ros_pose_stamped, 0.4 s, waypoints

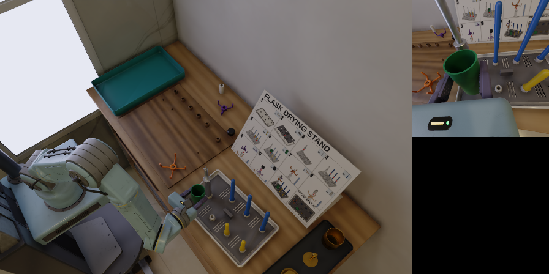R 436 -392 143, 97 14 -21, 16 -99 6, 46. Base. Camera 246 -743 1145, 29 45 -84, 80 -60 -5
pose: {position: {x: 0.4357, y: -0.3918, z: 0.1428}, orientation: {x: -0.773, y: -0.082, z: -0.628, w: 0.027}}
gripper: {position: 0.0465}
base: {forward: 0.0000, left: 0.0000, turn_left: 0.000}

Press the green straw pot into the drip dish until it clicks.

pose: {position: {x: 0.4532, y: -0.4423, z: 0.1157}, orientation: {x: -0.739, y: 0.047, z: -0.670, w: -0.060}}
gripper: {position: 0.0374}
base: {forward: -0.0001, left: 0.0006, turn_left: 0.000}
